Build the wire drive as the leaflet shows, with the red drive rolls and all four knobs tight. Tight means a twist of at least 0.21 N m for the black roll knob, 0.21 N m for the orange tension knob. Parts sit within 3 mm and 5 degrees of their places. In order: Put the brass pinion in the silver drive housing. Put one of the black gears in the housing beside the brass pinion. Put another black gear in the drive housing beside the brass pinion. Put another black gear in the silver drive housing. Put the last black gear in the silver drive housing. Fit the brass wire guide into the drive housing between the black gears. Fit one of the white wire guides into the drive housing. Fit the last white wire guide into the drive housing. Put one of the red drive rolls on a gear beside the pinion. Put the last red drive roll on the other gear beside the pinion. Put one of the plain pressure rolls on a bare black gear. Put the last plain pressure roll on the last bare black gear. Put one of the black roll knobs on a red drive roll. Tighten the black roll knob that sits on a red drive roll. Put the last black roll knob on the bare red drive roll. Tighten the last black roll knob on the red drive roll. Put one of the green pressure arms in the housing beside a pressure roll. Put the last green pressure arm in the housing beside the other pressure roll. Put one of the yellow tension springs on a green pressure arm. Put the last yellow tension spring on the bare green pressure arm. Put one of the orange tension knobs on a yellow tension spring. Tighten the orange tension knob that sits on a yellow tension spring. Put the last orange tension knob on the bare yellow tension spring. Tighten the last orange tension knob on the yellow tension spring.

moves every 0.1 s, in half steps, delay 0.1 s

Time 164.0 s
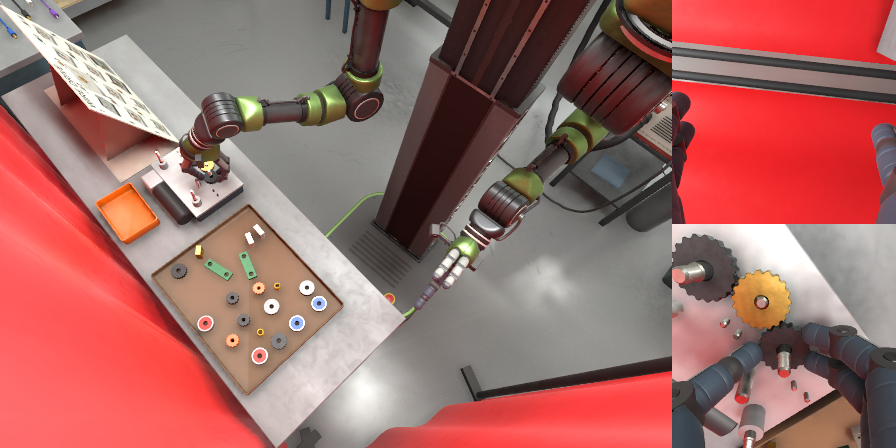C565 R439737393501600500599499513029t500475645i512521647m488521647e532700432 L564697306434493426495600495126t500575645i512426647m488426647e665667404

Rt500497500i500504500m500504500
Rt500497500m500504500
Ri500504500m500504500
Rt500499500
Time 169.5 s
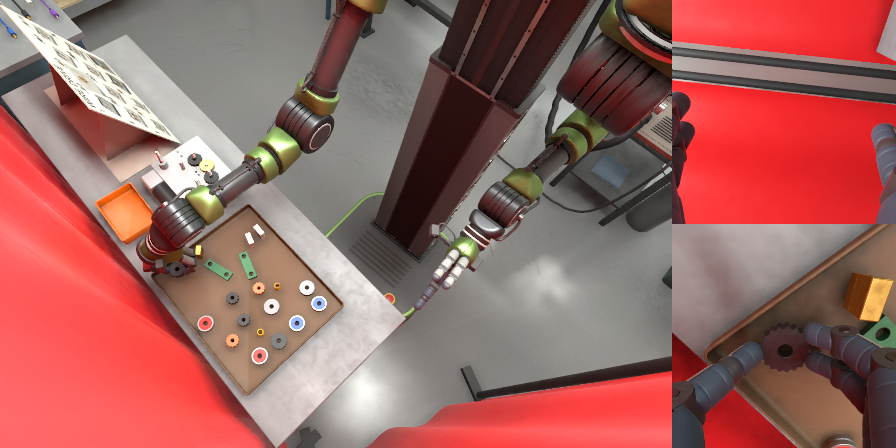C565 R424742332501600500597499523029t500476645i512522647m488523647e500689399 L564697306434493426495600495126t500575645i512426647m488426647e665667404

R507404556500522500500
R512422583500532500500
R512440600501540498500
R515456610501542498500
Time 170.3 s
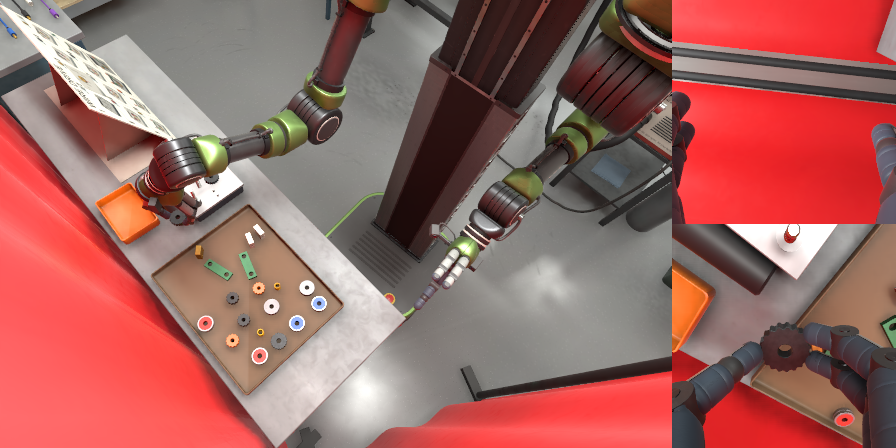C565 R428720360501600499599499484029t500476645i512522647m488523647e506695411 L564697306434493426495600495126t500575645i512426647m488426647e665667404

R515470610500544500500
R515484605501542498500
R513504598503538499500
R509530574503530499500
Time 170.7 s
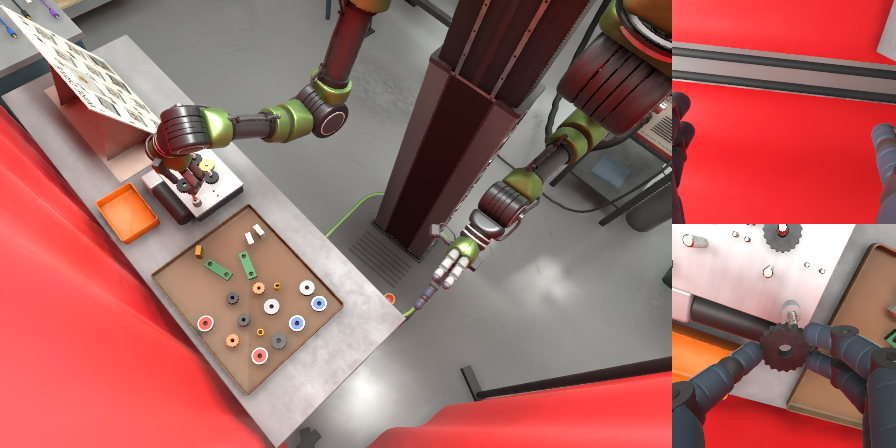C565 R430716379501600498591498459029t500476645i512522647m488523647e510697418 L564697306434493426495600495126t500575645i512426647m488426647e665667404

R506550547503520499500
R504556523
R503552510
R501534503
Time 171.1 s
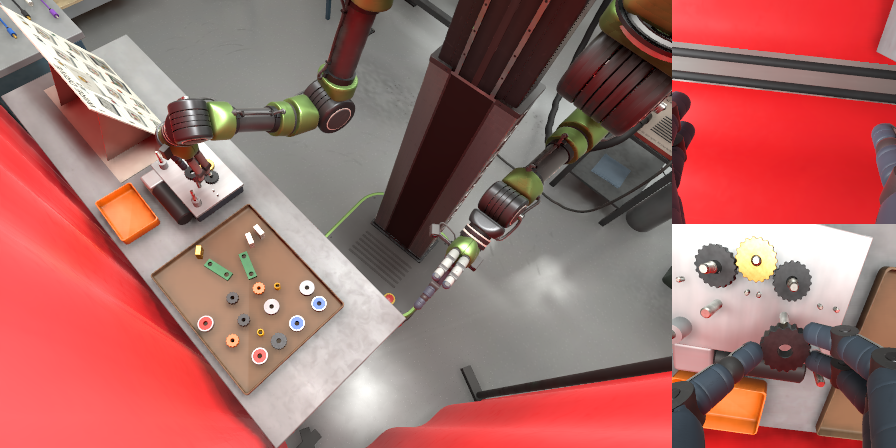C565 R431724387502600499586498449029t500476645i512522647m488523647e514698421 L564697306434493426495600495126t500575645i512426647m488426647e665667404

hold
R500502500499500502500
R502498501
R502498501
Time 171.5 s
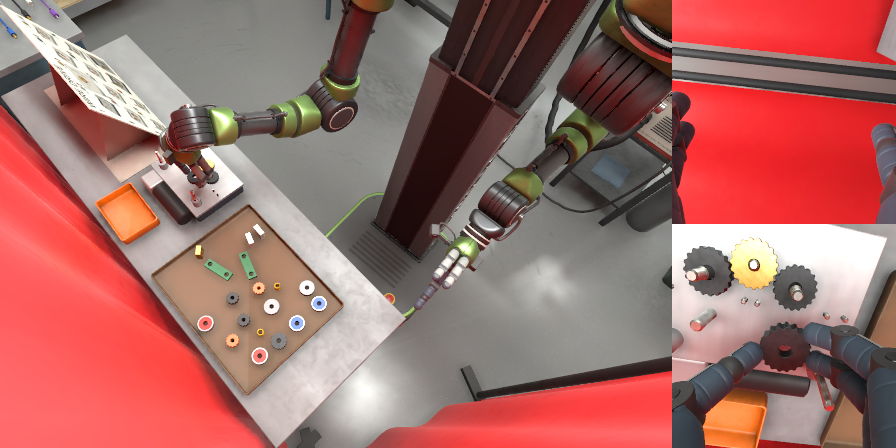C565 R431727387501600499586498449029t500476645i512522647m488523647e515698422 L564697306434493426495600495126t500575645i512426647m488426647e665667404

hold
R503502499
R503508499
R503512499
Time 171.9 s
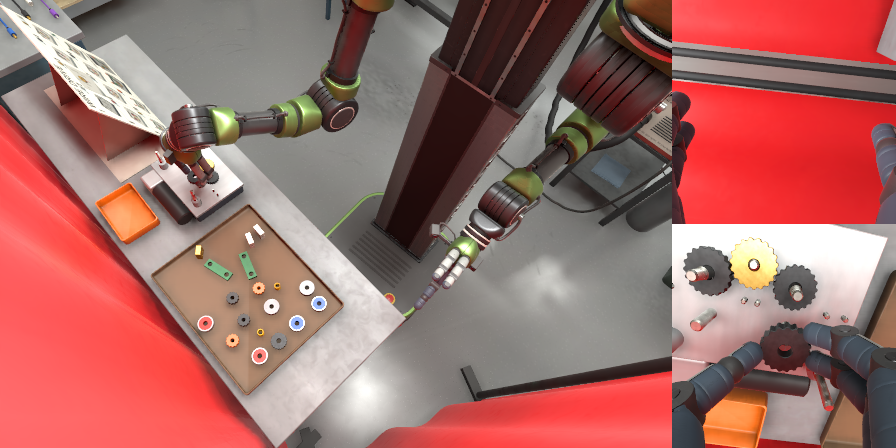C565 R431727387501600499586499449029t500476645i512522647m488523647e515698422 L564697306434493426495600495126t500575645i512426647m488426647e665667404

R503514499
hold
hold
R502500501
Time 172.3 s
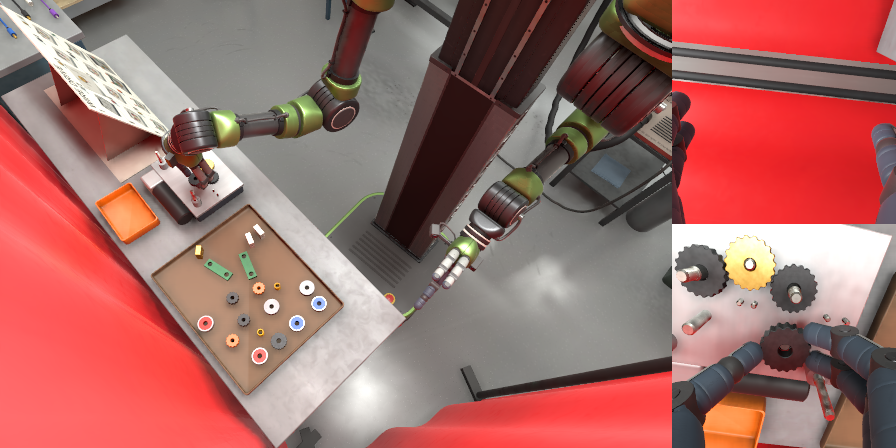C565 R432730387501600499586499449029t500476645i512522647m488523647e516698422 L564697306434493426495600495126t500575645i512426647m488426647e665667404

hold
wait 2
R502514501
R502530501
R502538501
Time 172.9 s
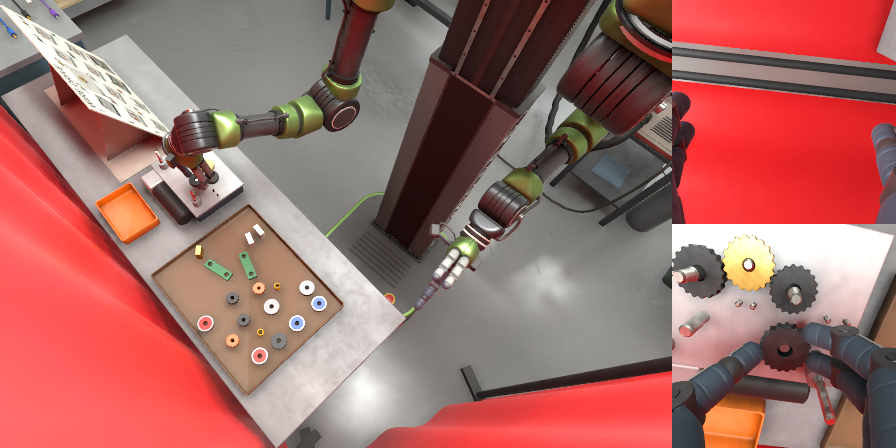C565 R432732387501600499586499449029t500476645i512522647m488523647e517698422 L564697306434493426495600495126t500575645i512426647m488426647e665667404

R502534501
R502522501
hold
hold
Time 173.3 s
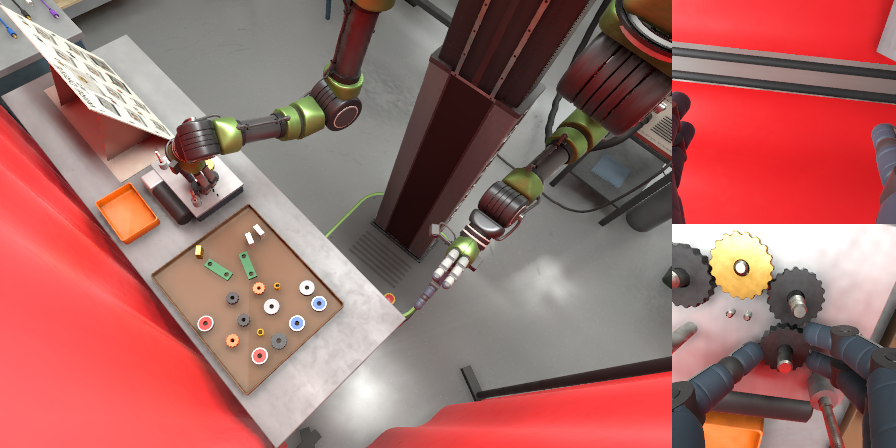C565 R432737387501600499586499449029t500476645i512522647m488523647e518699423 L564697306434493426495600495126t500575645i512426647m488426647e665667404

hold
Rt500506499i500495499m500495499
Rt500502500i500498500m500498500
Rt500499500i500501500m500501500
Rt500498500i500502500m500502500
Rt500497500i500504500m500504500
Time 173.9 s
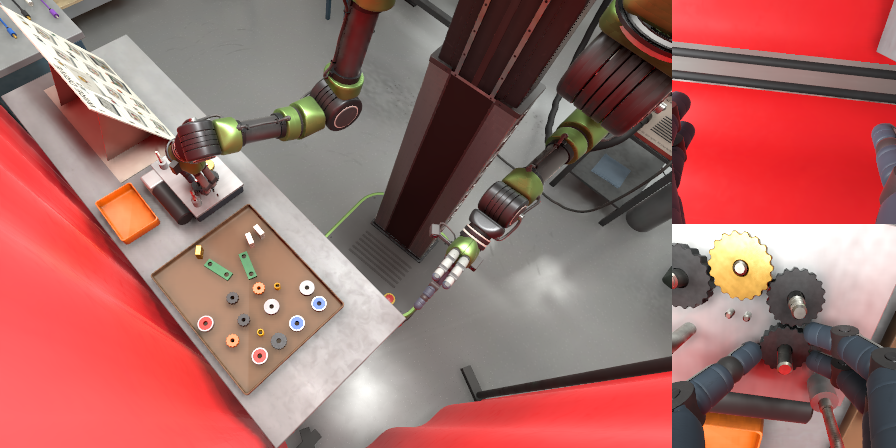C565 R432737387501600499586499449032t500474646i512523647m488524647e518699423 L564697306434493426495600495126t500575645i512426647m488426647e665667404

Rm500503500
hold
Ri500502500
hold
hold
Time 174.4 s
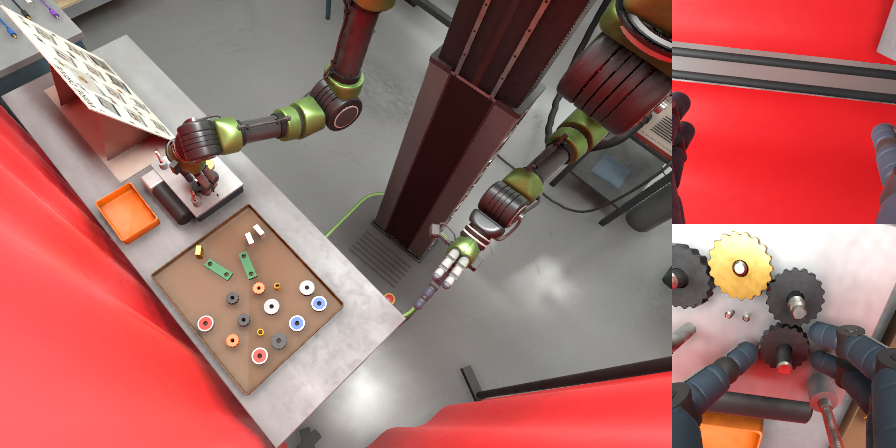C565 R432737387501600499586499449038t500472646i512527647m488527647e518699423 L564697306434493426495600495126t500575645i512426647m488426647e665667404

R500478500
R500452500
R505418491500498500500
R515400478500496500500
R533414444500490500500
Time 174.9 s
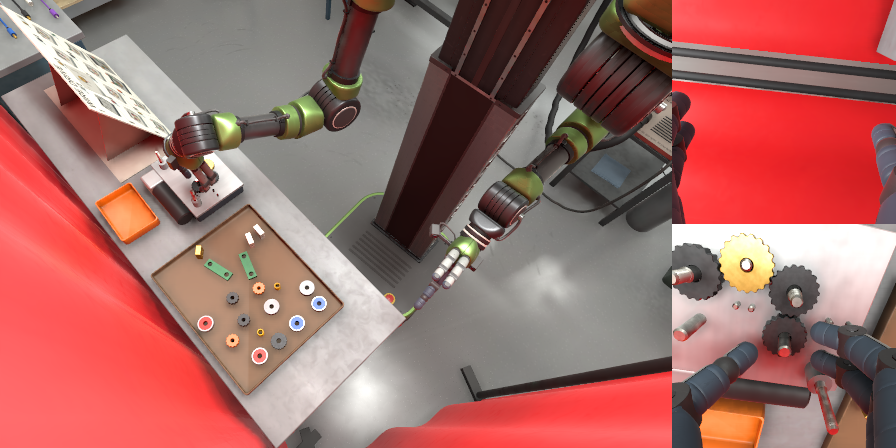C565 R432728386501600499586499449038t500472646i512527647m488527647e515698421 L564697306434493426495600495126t500575645i512426647m488426647e665667404

R551442412500484500500
R568476390501480498500
R572492379501480498500
R572500377501480498500
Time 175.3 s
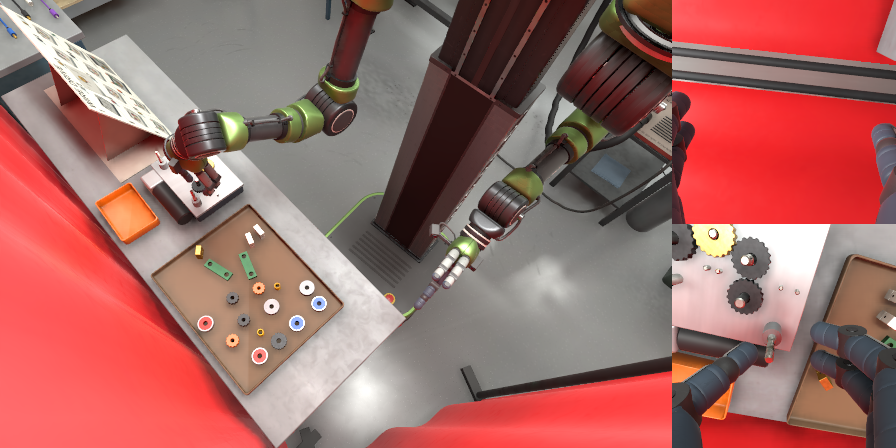C565 R441718371501600500591499458038t500472646i512527647m488527647e514697416 L564697306434493426495600495126t500575645i512426647m488426647e665667404

R572502379500478500500
R572502379498478499500
R572502379498478499500
R572502379498478499500
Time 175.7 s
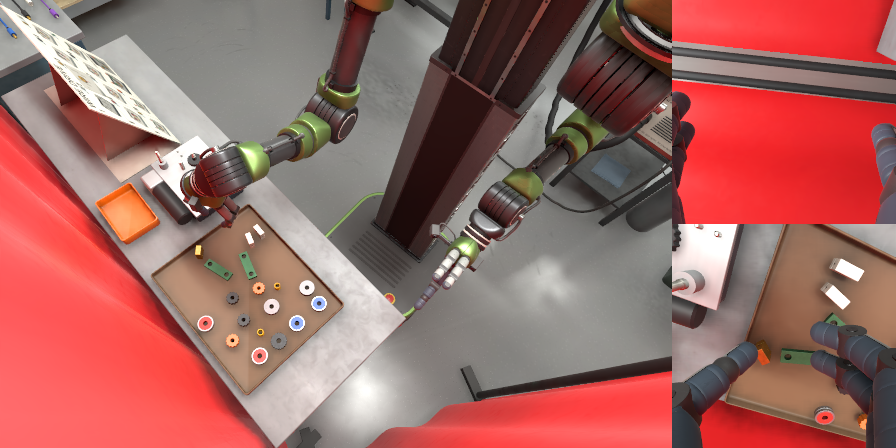C565 R453719350501600500595499469038t500472646i512527647m488527647e515696408 L564697306434493426495600495126t500575645i512426647m488426647e665667404

R572502379498478499500
R572502379498478499500
R572502379498478499500
R572502379498478499500
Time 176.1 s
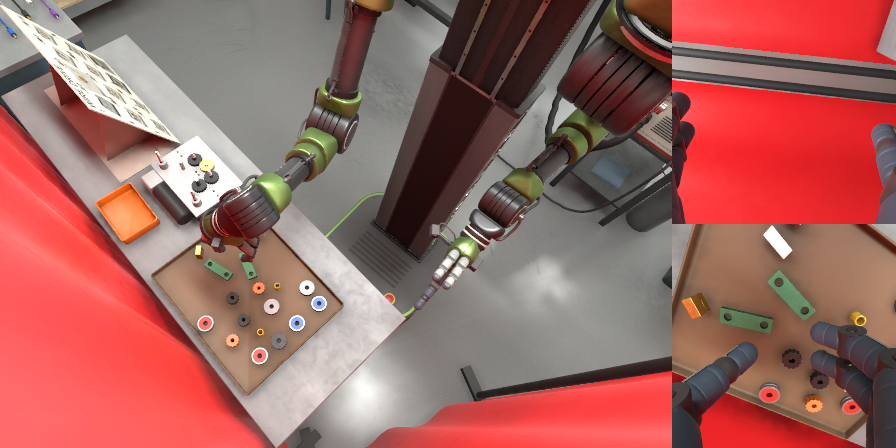C565 R465719329501600500598499482038t500472646i512527647m488527647e515692397 L564697306434493426495600495126t500575645i512426647m488426647e665667404

R571500381498478499500
R571500381498478499500
R570504383498480499500
R567516392498482499500
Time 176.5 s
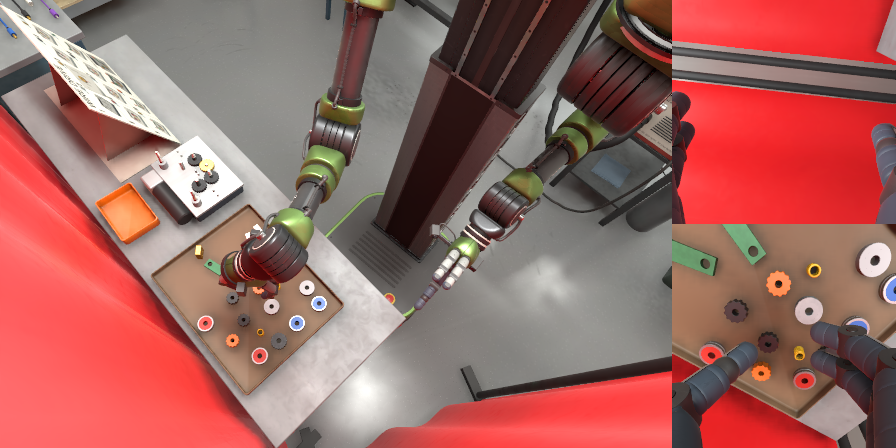C565 R477720307501600501600499495038t500472646i512527647m488527647e517687384 L564697306434493426495600495126t500575645i512426647m488426647e665667404

R557530408498484499500
R541548434498488499500
R526560458498492499500
R513564481498496499500
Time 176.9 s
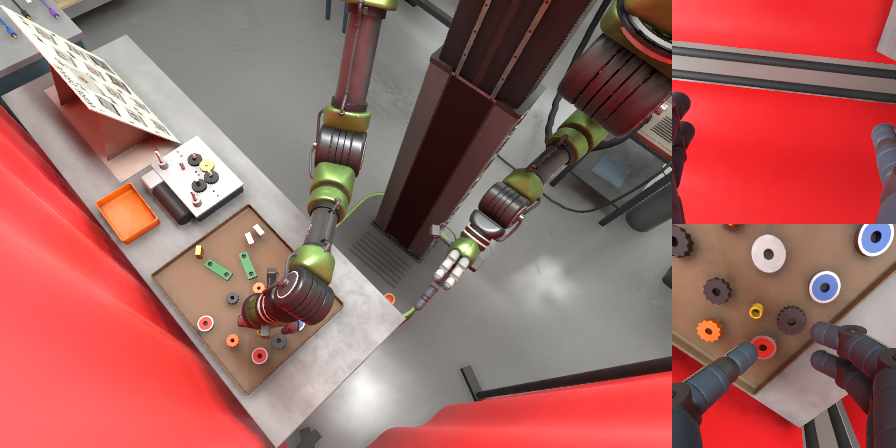C565 R486724293501600501600499504038t500472646i512527647m488527647e519682377 L564697305434493426495600495126t500575645i512426647m488426647e665667404

R505558493
R502538501
hold
hold
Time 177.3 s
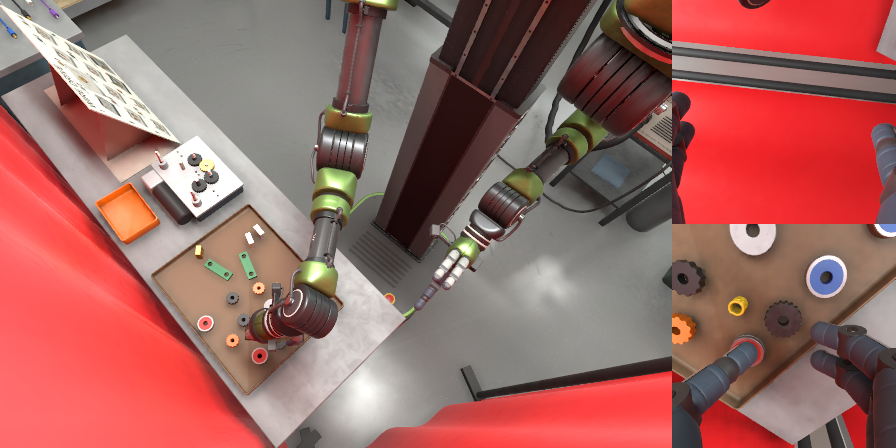C565 R488735290501600500600499506038t500472646i512527647m488527647e520681376 L564697306434493426495600495126t500575645i512426647m488426647e665667404

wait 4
R499498504
hold
hold
R501498504
hold
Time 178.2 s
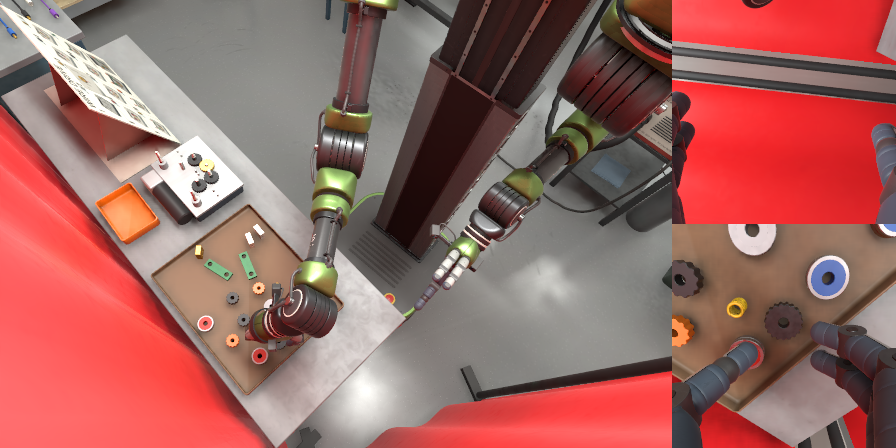C565 R488735290501600500600499506038t500472646i512527647m488527647e520681376 L564697306434493426495600495126t500575645i512426647m488426647e665667404

hold
R501518504t500498500i500501500m500502500
R498538506
R500554506
R498554506
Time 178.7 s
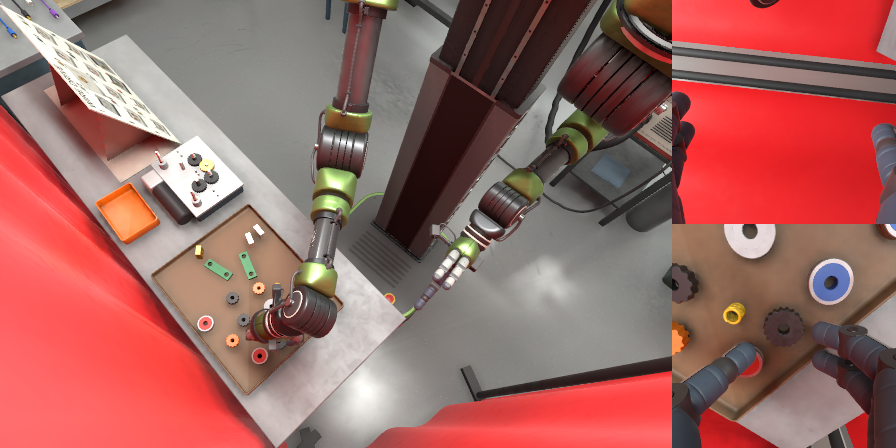C565 R488740290501600500600499506041t500470646i512528647m488528647e520682376 L564697306434493426495600495126t500575645i512426647m488426647e665667404

R501546504
R499534504
R499520502
hold
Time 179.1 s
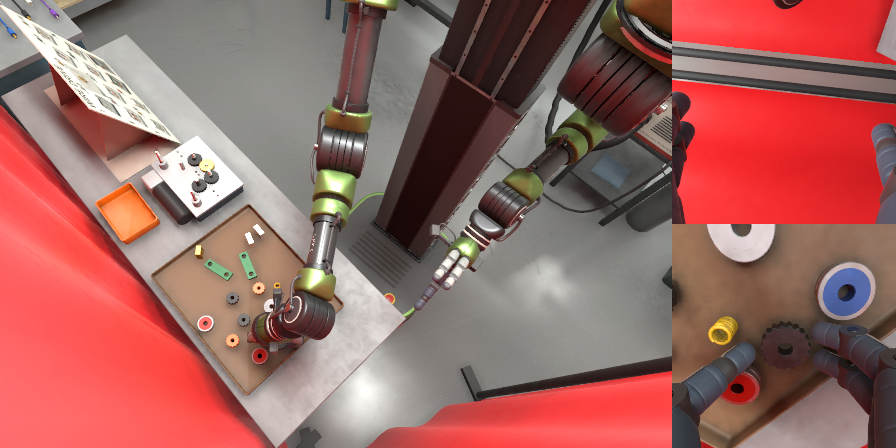C565 R487747291501600500600499506041t500470645i512528647m488529647e520682376 L564697306434493426495600495126t500575645i512426647m488426647e665667404

hold
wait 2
Rt500505500i500494500m500494500
hold
hold
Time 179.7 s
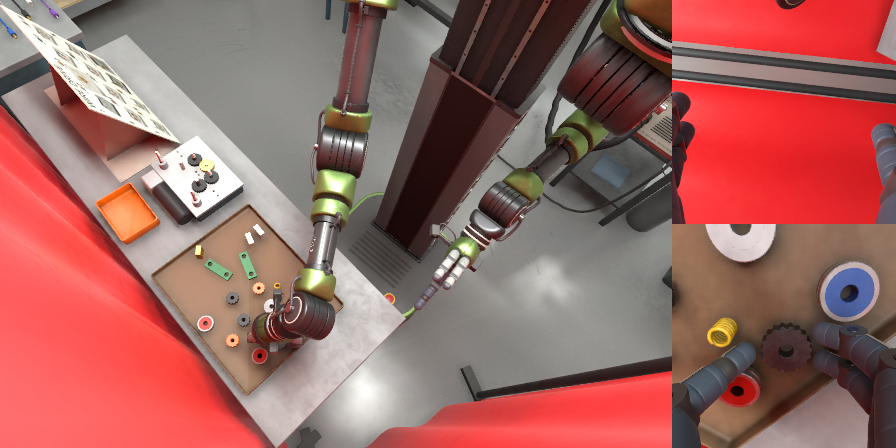C565 R487747291501600500600499505038t500472645i512526647m488526647e520682376 L564697306434493426495600495126t500575645i512426647m488426647e665667404

Rt500505500i500494500m500494500
Rt500505500i500494499m500494499
Rt500501500i500498499m500499499
Rt500504499i500497499m500497499
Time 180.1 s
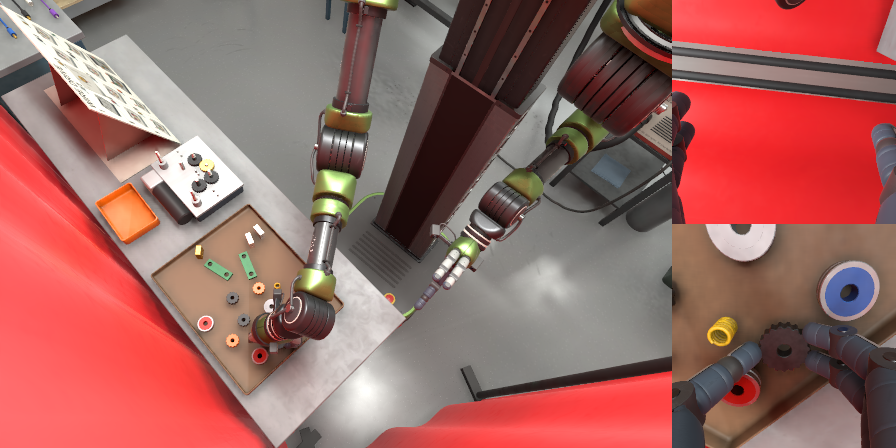C565 R487747291501600500600499505030t500475646i512521647m488522647e520681376 L564697306434493426495600495126t500575645i512426647m488426647e665667404

Rt500507498i500495498m500495498
Rt500509497i500493498m500493498
hold
R501494503i500493498m500493498
R501478503
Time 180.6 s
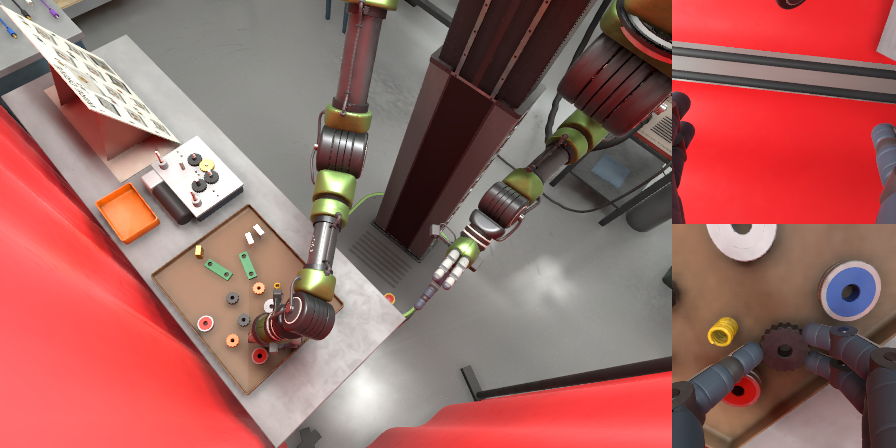C565 R487747291501600500600499505029t500476645i512521647m488522646e520682376 L564697306434493426495600495126t500575645i512426647m488426647e665667404

R497454508500502500500
R491428518500504500500
R477422540500510500500
R457434572500520500500
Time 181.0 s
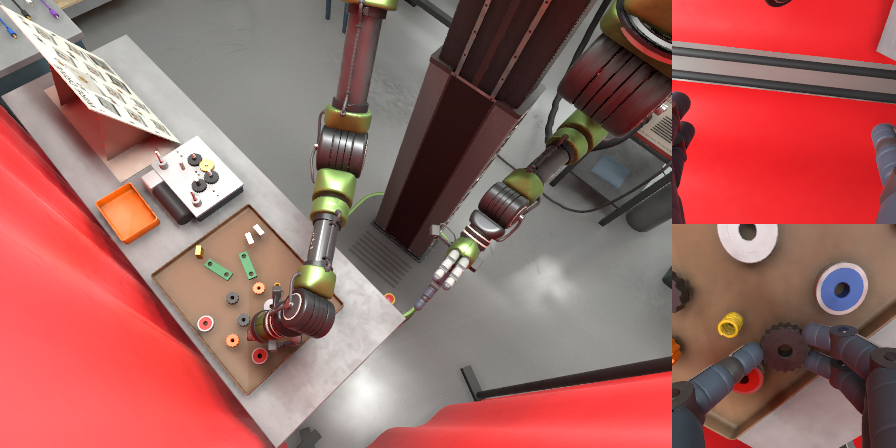C565 R487739292501600500600499504029t500476645i512521647m488522646e520683378 L564697305434493426495600495126t500575645i512426647m488426647e665667404

R441454598500528500500
R432468611500532500500
R430474615500532500500
R430476617503532499500
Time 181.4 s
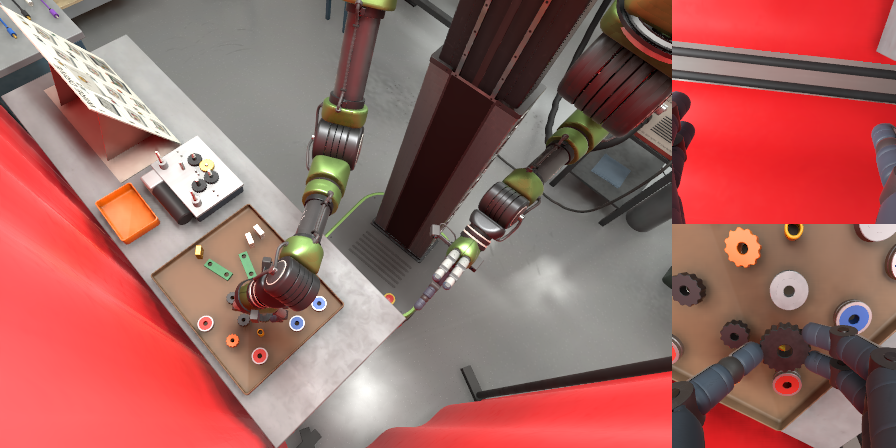C565 R477731308501600499599499488029t500476645i512521647m488522646e517689390 L564697306433493426495600495126t500575645i512426647m488426647e665667404

R430476615503532499500
R429476614502532501500
R429476613502532501500
R429476614500532500500
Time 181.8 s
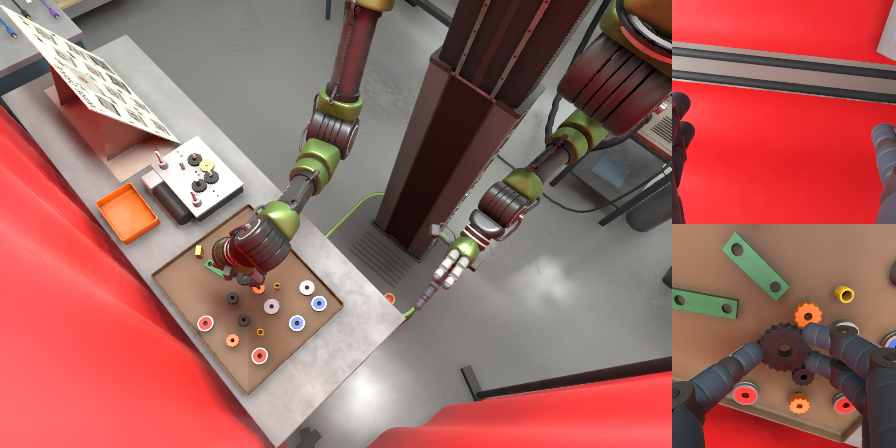C565 R464727327501600499595498470029t500476645i512521647m488522646e515693400 L564697306433493426495600495126t500575645i512426647m488426647e665667404

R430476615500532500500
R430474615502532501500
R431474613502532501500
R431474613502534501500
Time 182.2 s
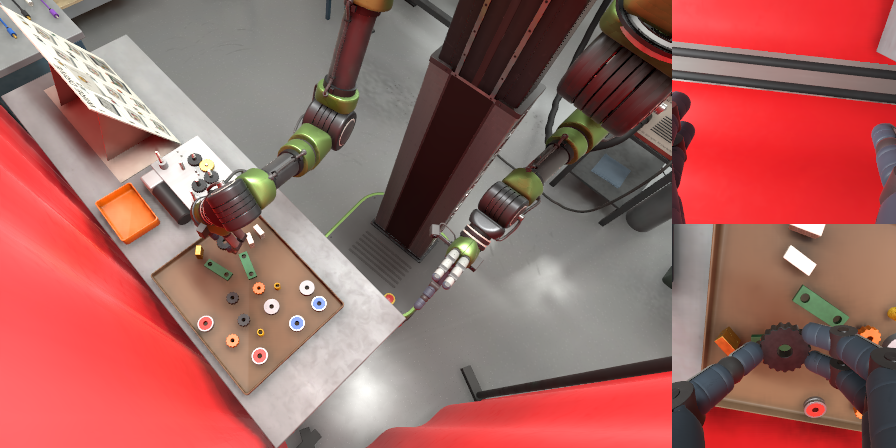C565 R452723347501600499588498452029t500476645i512521647m488522646e513695407 L564697306433493426495600495126t500575645i512426647m488426647e665667404

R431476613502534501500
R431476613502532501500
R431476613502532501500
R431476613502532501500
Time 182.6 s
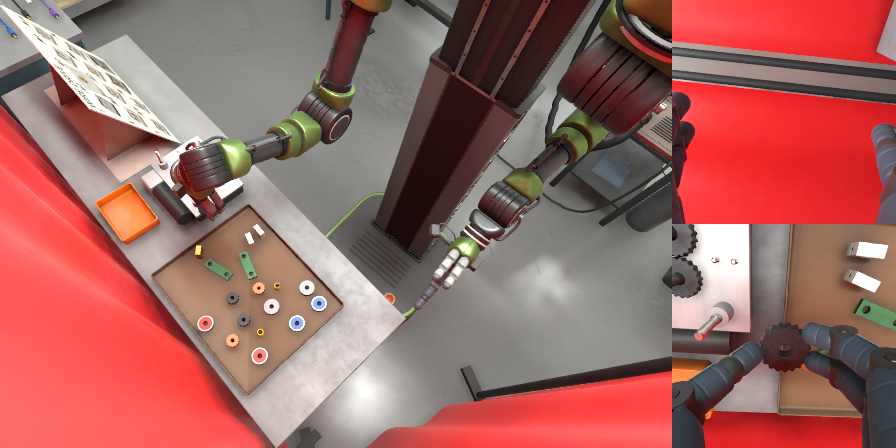C565 R440719366501600499576498436029t500476645i512521647m488522646e509696412 L564697306433493426495600495126t500575645i512426647m488426647e665667404

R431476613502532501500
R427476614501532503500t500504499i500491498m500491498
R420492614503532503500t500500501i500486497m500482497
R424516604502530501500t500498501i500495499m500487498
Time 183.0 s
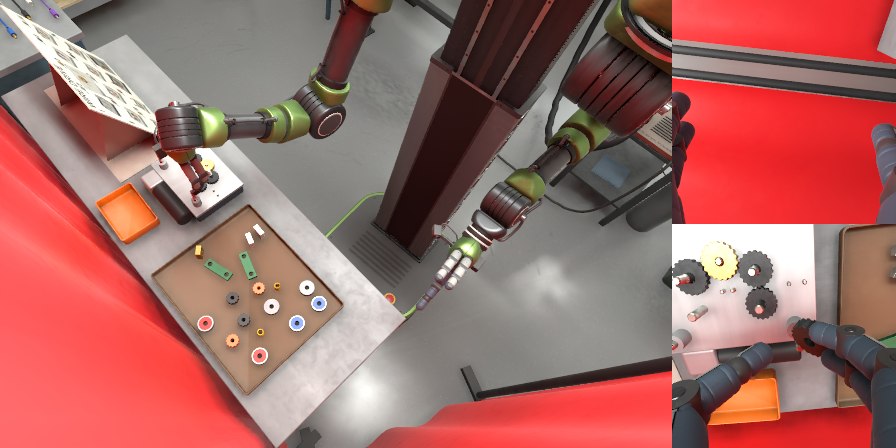C565 R430714385501600498563498423019t500484643i512518646m488523646e504695415 L565697306434493426495600495126t500575645i512426647m488426647e665667404

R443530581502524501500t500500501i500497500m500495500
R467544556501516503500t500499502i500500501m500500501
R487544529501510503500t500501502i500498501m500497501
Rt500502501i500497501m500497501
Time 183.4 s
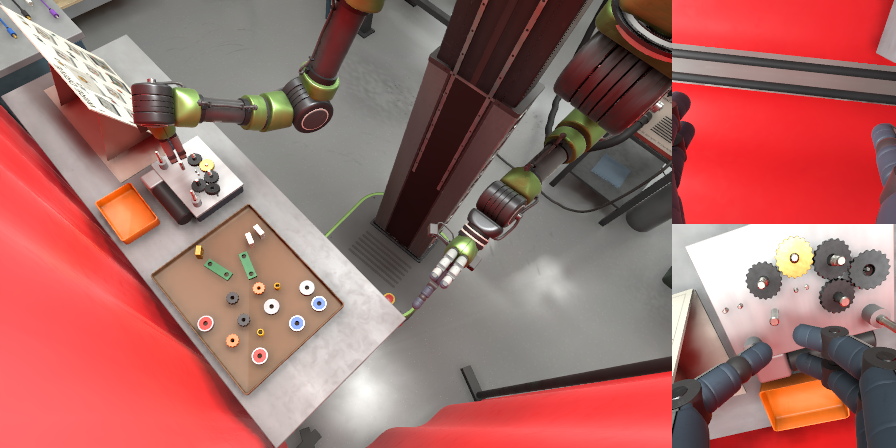C565 R419720399501600498552498415016t500483645i512515646m488516646e502695418 L563697306433493426495600495126t500575645i512426647m488426647e665667404

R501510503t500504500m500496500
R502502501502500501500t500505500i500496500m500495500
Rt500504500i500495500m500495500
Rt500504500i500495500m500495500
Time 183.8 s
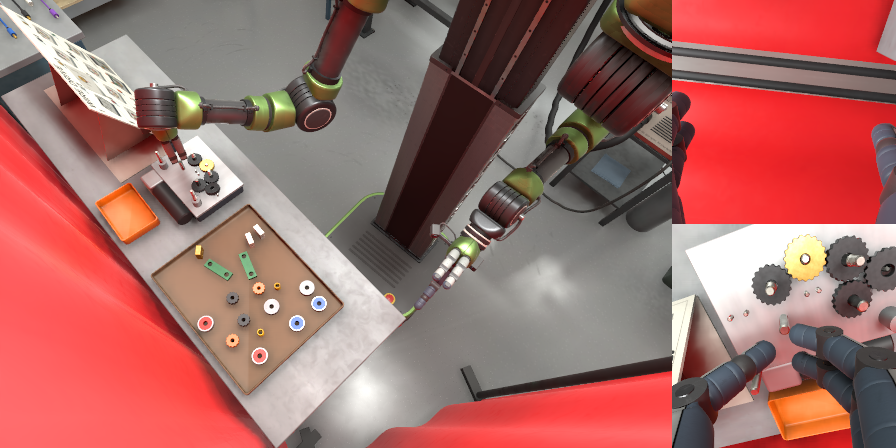C565 R419722400501600499551499414008t500487645i512511646m488511647e502695418 L564697306434493426495600495126t500575645i512426647m488426647e665667404

R502498501t500504500i500495500m500495500
Rt500493500i500509500m500509500
R502498501t500483500i500518500m500518500
Rt500480500i500522500m500522500
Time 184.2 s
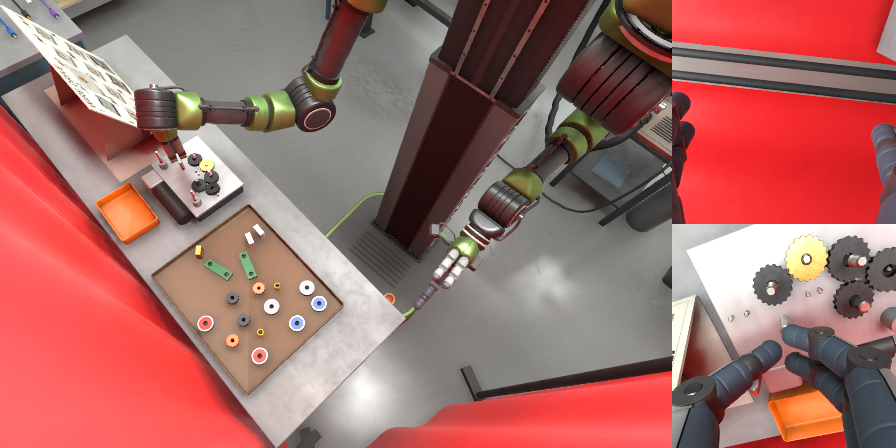C565 R419722400501600499551499414007t500487645i512511647m488511647e502695418 L564697306434493426495600495126t500575645i512426647m488426647e665667404

hold
hold
Ri500503500
hold
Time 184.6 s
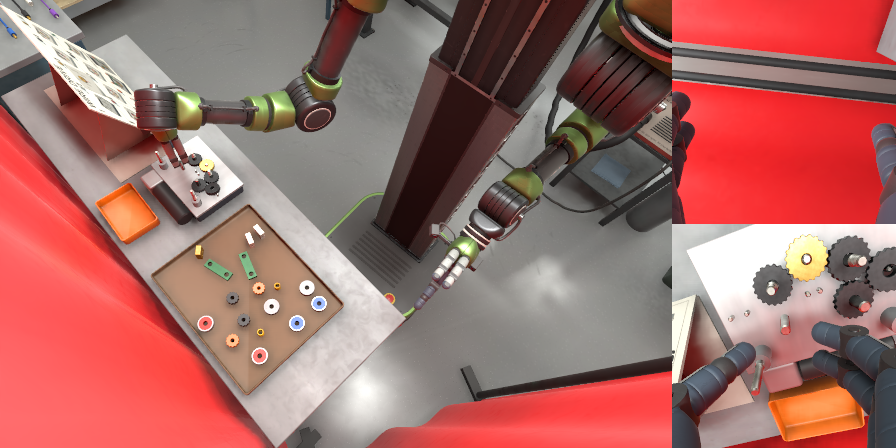C565 R419723400501600499551499414043t500469645i512530647m488530647e502695418 L564697306434493426495600495126t500575645i512426647m488426647e665667404

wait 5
R503500499
hold
hold
R503498499
hold
hold
R504476499498508506500t500501500i500499500m500499500
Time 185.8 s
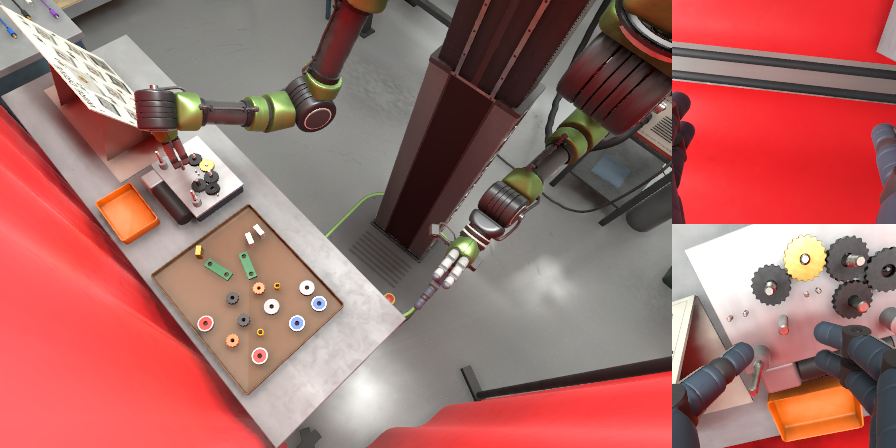C565 R419723400501600499551499414044t500469645i512530647m488530647e502695418 L564697306434493426495600495126t500575645i512426647m488426647e665667404

R506458500495520515500t500503499i500497499m500497499
R513460498483542536500t500501500i500499500m500499500
R518480496471560556500
R523496496461572567500
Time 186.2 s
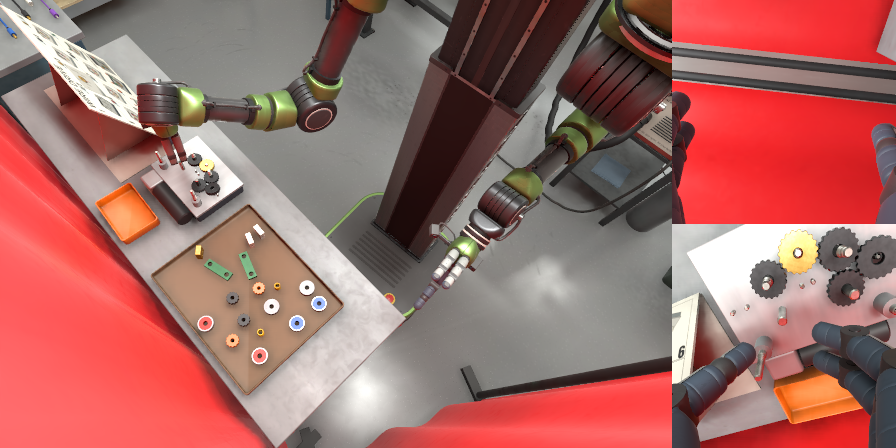C565 R420717399488599494538499407041t500471645i512528646m488529646e508696420 L564697306434493426495600495126t500575645i512426647m488426647e665667404

R523502496453576566500
R522504493444582554500
R520506492436586541500
R518508492430588528500
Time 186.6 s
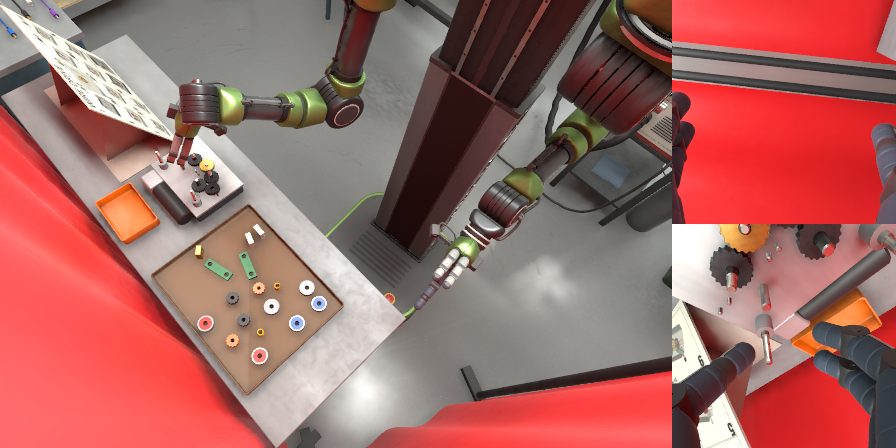C565 R423717398448583483496478403042t500470645i512529647m488529647e523699427 L564697306434493426495600495126t500575645i512426647m488426647e665667404

R519508490425586519500
R519508490423586508500
R519506490420584498500
R519506490419582490500
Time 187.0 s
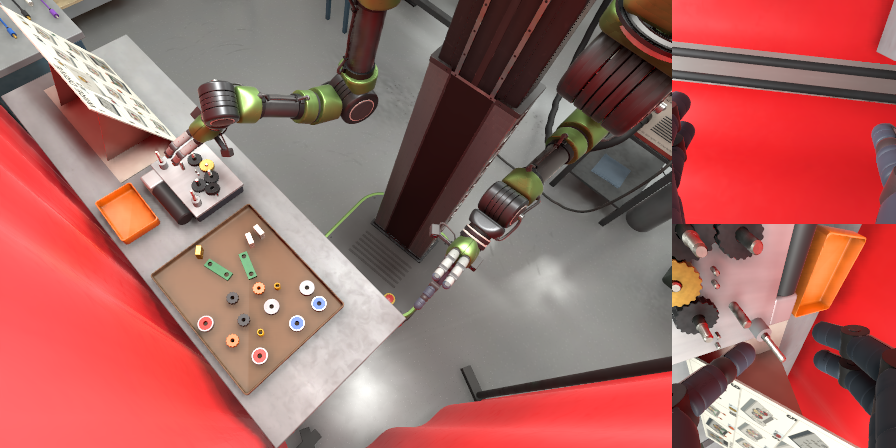C565 R426718396430569482456438435042t500470645i512529647m488529647e530700431 L564697306434493426495600495126t500575645i512426647m488426647e665667404

R519506490420582481500
R517506489422580474500
R515504488423580466500
R515504488427580461500
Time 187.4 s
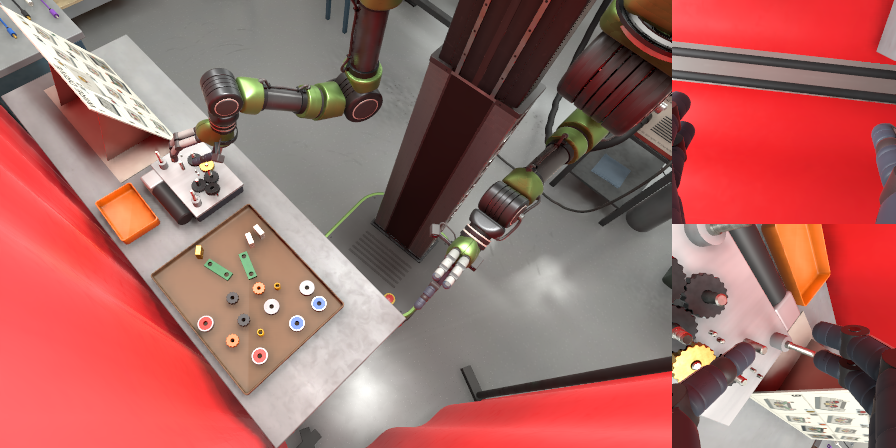C565 R429720394429568485431428497042t500470645i512529647m488529647e531700431 L564697306434493426495600495126t500575645i512426647m488426647e665667404

R515504488431582456500
R515504488438582448500
R513502488445582442500
R510502489451584435500
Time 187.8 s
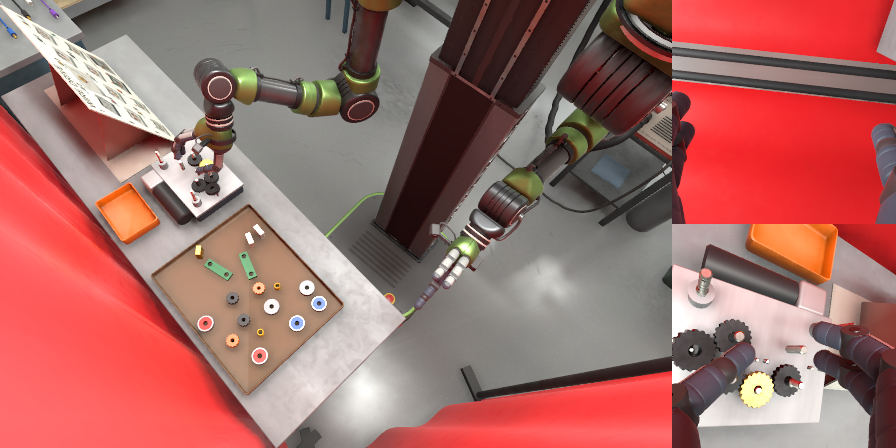C565 R431721392442581487429458557042t500470645i512529647m488529647e528700430 L564697306434493426495600495126t500575645i512426647m488426647e665667404

R510502489458586434500
R512504490468588431500
R512504490476590432500
R512504490484594433500
